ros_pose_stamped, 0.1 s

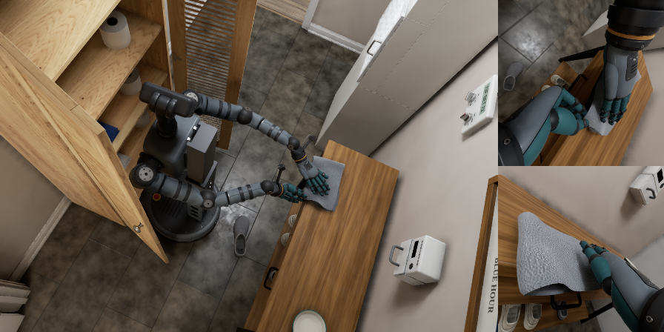R -581 -201 802, -32 16 -93, -83 42 36, 30, tips 57 104 74, 27 143 97, 4 153 102, -18 145 98, -40 120 89. L -564 -106 838, -98 -10 -18, -21 51 84, 2, tips 15 -35 126, 22 -53 126, 4 -52 127, -13 -48 123, -28 -49 109. Camera -346 549 2402, 4 -39 -92, -91 -39 13
right_pose: {position: {x: -0.5814, y: -0.2014, z: 0.8019}, orientation: {x: 0.514, y: -0.839, z: -0.155, w: 0.094}}
right_gripper: {position: 0.0296}
right_thumb: {thumb_x: 0.0569, thumb_y: 0.1036, thumb_z: 0.0741}
right_index: {index_x: 0.0270, index_y: 0.1434, index_z: 0.0973}
right_middle: {middle_x: 0.0045, middle_y: 0.1530, middle_z: 0.1017}
right_ring: {ring_x: -0.0176, ring_y: 0.1450, ring_z: 0.0976}
right_little: {little_x: -0.0396, little_y: 0.1199, little_z: 0.0890}
left_pose: {position: {x: -0.5644, y: -0.1058, z: 0.8385}, orientation: {x: 0.408, y: -0.651, z: -0.281, w: 0.575}}
left_gripper: {position: 0.0022}
left_thumb: {thumb_x: 0.0146, thumb_y: -0.0352, thumb_z: 0.1257}
left_index: {index_x: 0.0217, index_y: -0.0528, index_z: 0.1263}
left_middle: {middle_x: 0.0041, middle_y: -0.0522, middle_z: 0.1266}
left_ring: {ring_x: -0.0132, ring_y: -0.0477, ring_z: 0.1226}
left_little: {little_x: -0.0279, little_y: -0.0493, little_z: 0.1094}

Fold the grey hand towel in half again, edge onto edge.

right_pose: {position: {x: -0.5858, y: -0.1983, z: 0.7928}, orientation: {x: 0.515, y: -0.840, z: -0.149, w: 0.089}}
right_gripper: {position: 0.0295}
right_thumb: {thumb_x: 0.0563, thumb_y: 0.1042, thumb_z: 0.0743}
right_index: {index_x: 0.0271, index_y: 0.1435, index_z: 0.0971}
right_middle: {middle_x: 0.0046, middle_y: 0.1527, middle_z: 0.1025}
right_ring: {ring_x: -0.0175, ring_y: 0.1444, ring_z: 0.0980}
right_little: {little_x: -0.0401, little_y: 0.1220, little_z: 0.0856}
left_pose: {position: {x: -0.5642, y: -0.1059, z: 0.8385}, orientation: {x: 0.408, y: -0.651, z: -0.281, w: 0.575}}
left_gripper: {position: 0.0000}
left_thumb: {thumb_x: 0.0165, thumb_y: -0.0559, thumb_z: 0.1187}
left_index: {index_x: 0.0201, index_y: -0.0403, index_z: 0.1214}
left_middle: {middle_x: 0.0039, middle_y: -0.0463, middle_z: 0.1234}
left_ring: {ring_x: -0.0129, ring_y: -0.0473, ring_z: 0.1220}
left_little: {little_x: -0.0279, little_y: -0.0496, little_z: 0.1094}
